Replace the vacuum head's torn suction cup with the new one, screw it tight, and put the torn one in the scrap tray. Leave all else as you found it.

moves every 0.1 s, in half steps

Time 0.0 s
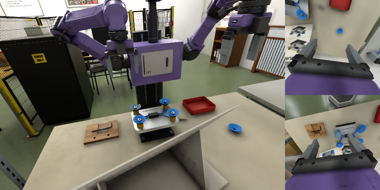C529 R477546379500600499597500523094e406502423 L575533354500600500598500521094e591491435

R500500500500500500460
R490516497506486503460e492518485
R475542489514464504460e486536468
R456572481521438509466e483550456
R443592475525420513500e485552454
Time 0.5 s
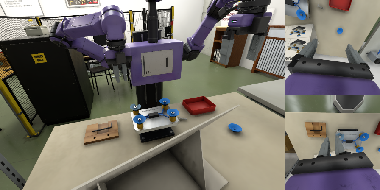C529 R471555377496600508588500547020e404508419 L575533354500600500598500521094e591491435

R433602474526410519500e492552453
R429604473525408523500e495550455
R427604471521406529500e497550459
R427602471517406530500e496552465
R427602469512406534500e491556471
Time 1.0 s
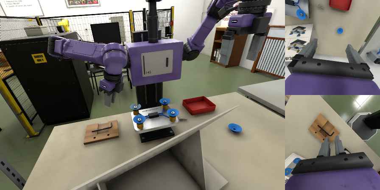C529 R455579371468594513534499594020e402520409 L575533354500600500598500521094e591491435

R429600467506406535500e482566480
R437592468502412532500
R447580469499424528500
R463554475496448520500
R482528486495472509500
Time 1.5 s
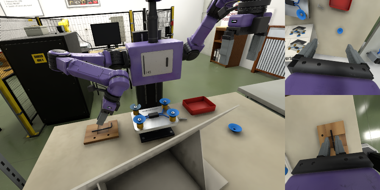C529 R442597364448584489477498597020e398533406 L574533354500600500598500521094e591491435

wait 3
R500498500500500500500
hold
hold
R500500500
hold
hold
R500522500
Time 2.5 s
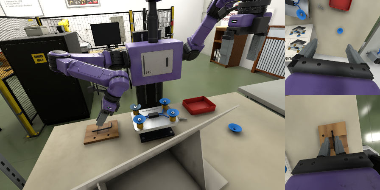C529 R442597364448584487475499597020e397535407 L575533354500600500598500521094e591491435

R500542502
R500554502
R498548500
R498532498
hold
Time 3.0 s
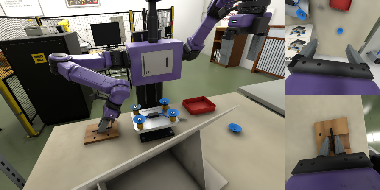C529 R442607364447584487475499597020e398537405 L575533354500600501598500521094e591491435

hold
hold
R500498502500500500480
hold
R500500500
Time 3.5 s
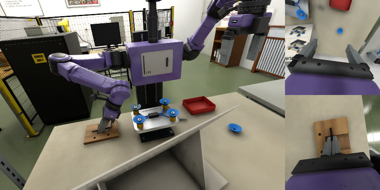C529 R442607364447584487475499597006e398538405 L575533354500600500598500521094e591491435

hold
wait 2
R500470500500500498500
R504442500501500494500e490492517
R520422502505500478500e483492528
R537422507511502463500e478498532
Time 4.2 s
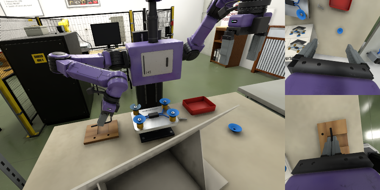C529 R444597364454588488475500597006e396537408 L575533354500600501598500521094e591491435

R551430508514502447500
R559438509516502437500
R563444510516500433500
R569440510516500431500
R577432513517500424500
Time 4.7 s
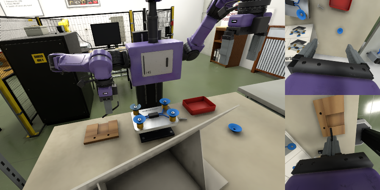C529 R458583366501600500476500597006e391538415 L574533354500600501598500521094e591491435

R585424514520502418500
R581424512520502416500
R575430509520502420500
R566440506517502427500
R558452507514502437500
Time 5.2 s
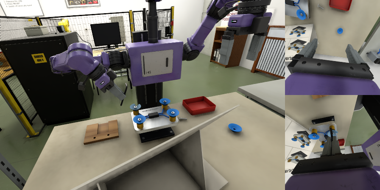C529 R475567369558581513477500597006e388542421 L575533354500600501598500521094e591491435

R548466506510500449500
R541478507509500455500
R536496504509502461500
R530512504508502465500
R518532502505500476500
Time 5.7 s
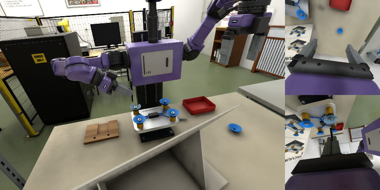C529 R484565370580557518478501597006e387546424 L575533354500600500598500521094e591491435

R508544501503500488500
R500536500
hold
hold
hold
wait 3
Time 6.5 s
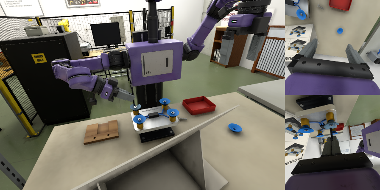C529 R484570370582554518478501597006e386548425 L575533354500600501598500521094e591491435

R505502505500502500500
R511504509498502500500
R511506509
hold
hold
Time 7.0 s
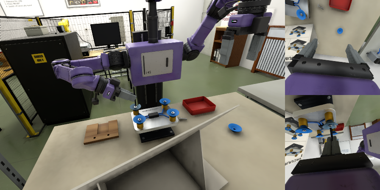C529 R485571371582554517479502598006e386548425 L575533354500600500598500521094e591491435

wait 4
R498500500502500498500
R496504500
R496506500
R498508500
R502510500
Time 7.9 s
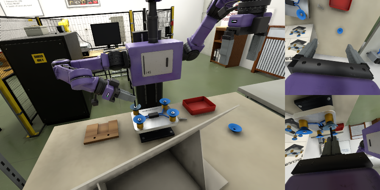C529 R485572371583554518479501598006e386549426 L575533354500600500598500521094e591491435

R502512500
hold
R502504502
hold
hold
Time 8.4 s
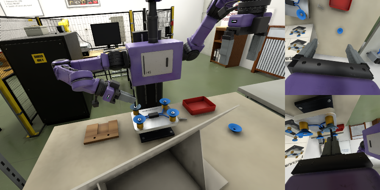C529 R485573371583554517479501598006e386549426 L575533354500600501598500521094e591491435

hold
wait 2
R502500502500500500520
hold
hold
R500500500
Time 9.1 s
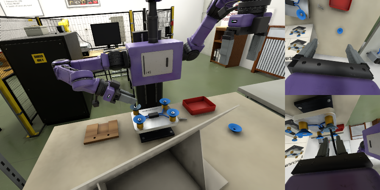C529 R485573371583554517479501598026e386549426 L575533354500600500598500521094e591491435

R488494497
R471484490500504504500
R461468485498520514500
R466454484499544528500
R478446485501566542500
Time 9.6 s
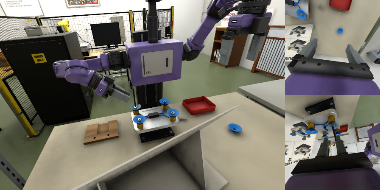C529 R479568369578563503496500600026e385551430 L574533354500600501598500521094e591491435

R489444489504580551500
R497448492511588556500
R502456496519594557500
R510468503530598554500
R519480512538600549500e570382404
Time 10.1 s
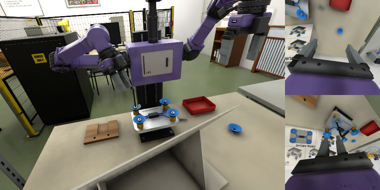C529 R479558368533591474562500578026e389539421 L574533354500600501598500521094e591491435

R528490521545600542500
R533498526550598534500
R531508526547584526500
R521520523536562516500
R510534515521538509500
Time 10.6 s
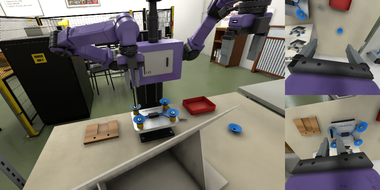C529 R485559373500600497597501525026e407515406 L575533354500600500598500521094e591491435

R503546506
R500544502
R500528500
R500508500500500498500
R502500500
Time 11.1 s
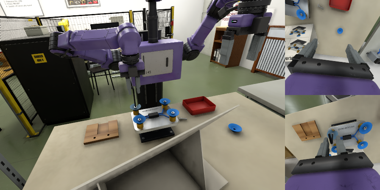C529 R485566373500600499598500520026e408516405 L575533354500600501598500521094e591491435

Re498508496
R500500500
hold
hold
R500500500500500500474
hold
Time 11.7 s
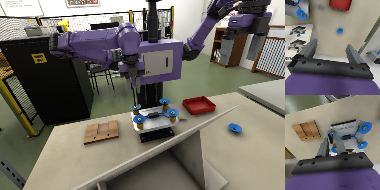C529 R485566373500600499598500520026e407517404 L575533354500600500598500521094e591491435

hold
hold
hold
hold
R500502500500480500500
R498502500500460500500
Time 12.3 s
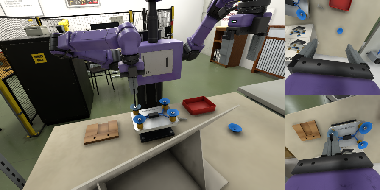C529 R485566373500600499597501523005e407517404 L575533354500600500598500521094e591491435

R494504499500440500500
R494504497500426498500
R493504495502404498500e491532489
R493502493502384500500e494538483
R495502491502370500500
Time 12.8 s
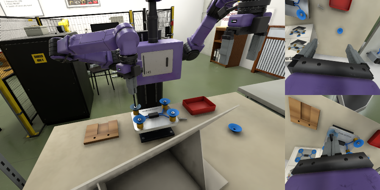C529 R484566373500600500565500576005e406522402 L575533354500600500598500521094e591491435

R497502492500374500500
R499502494500414498500
R500502496500458498500
hold
hold
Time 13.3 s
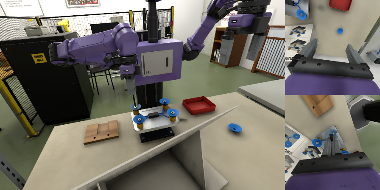C529 R483566371500600500511500599005e406526401 L574533354500600500598500521094e591491435

hold
R502504500500500498519
hold
hold
hold
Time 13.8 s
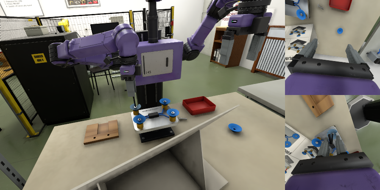C529 R483566371500600501511499599024e406526400 L575533354500600501598500521094e591491435

R500488500
R500470500
R502458502
R503458512e503484504
R501470526e499488508
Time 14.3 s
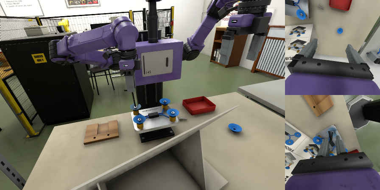C529 R483560372501600500511500599024e407523401 L575533354500600501598500521094e591491435

R499482540e493494511
R497494538
R499498526
hold
hold
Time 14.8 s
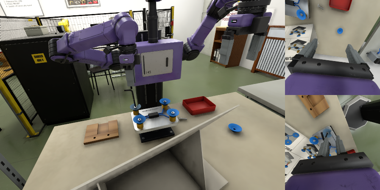C529 R483558378501600500511500599024e405522403 L575533354500600500598500521094e591491435

hold
R500506500500500500476
R500512502
R500520502
R496524500
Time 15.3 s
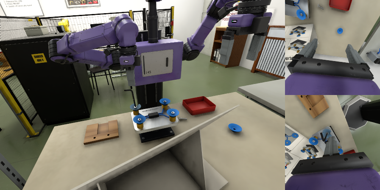C529 R483560379501600500511500599000e405523403 L575533354500600500598500521094e591491435

R482522486500498500500
R468516468500496500500
R470508452500494500500
R485502444500492500500
R511498441500492502500
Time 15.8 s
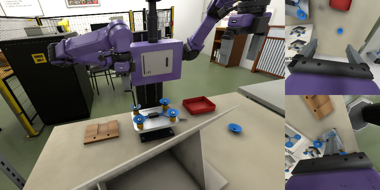C529 R479563371501600501508499600000e403526403 L574533354500600500598500521094e591491435

R531496445498492502500e537496464
R549498464498494500500
R558502485498494500500
R561502511500492500500
R556500533498492500500
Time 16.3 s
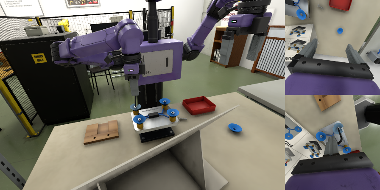C529 R489563364500600501502499600000e413524396 L574533354500600501598500521094e591491435

R538498549498492498500
R517498558498494498500
R487500557500494498500e478506515
R468500550502494500500
R450500534502492500500
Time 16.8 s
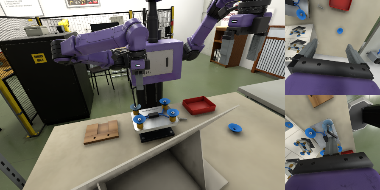C529 R491563376501600500496500600000e411523397 L575533354500600501598500521094e591491435

R440500513502492500500
R439502489500494500500
R448502467500494500500
R466500450500494502500
R485500440502492502500
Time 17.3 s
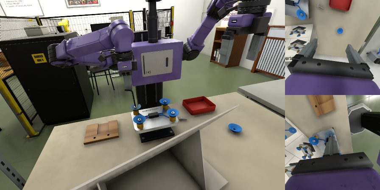C529 R479563373501600500491500600000e403528403 L574533354500600500598500521094e591491435

R513500441500492502500e528500471
R535502448500492500500e539498462
R550502468498494500500e545494461
R558500489500494500500
R556500517498494500500
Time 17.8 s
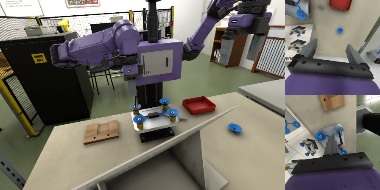C529 R486563364500600501485499599000e411526396 L574533354500600501598500521094e591491435

R550500536498492500500
R534502554498492500500
R515500562500494498500
R489500561500494498500
R467500552500494498500e463512526
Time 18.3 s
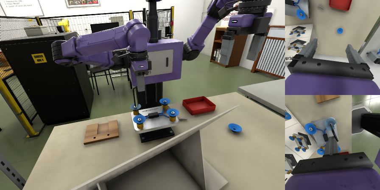C529 R492564374501600500480500598000e412524396 L575533354500600501598500521094e591491435

R450500534502492500500e454520531
R442500513502492500500e456524531
R441500485502492500500
R450500464500494500500
R468502448500494502500
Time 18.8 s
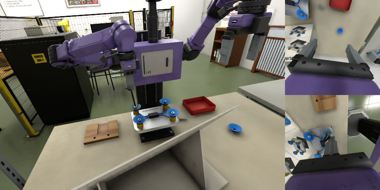C529 R481564376501600500474500596000e403529402 L575533354500600500598500521094e591491435

R489502440500494502500
R513502441500492502500
R532502450500492500500
R548502468500494500500
R558502491500494500500e545492465
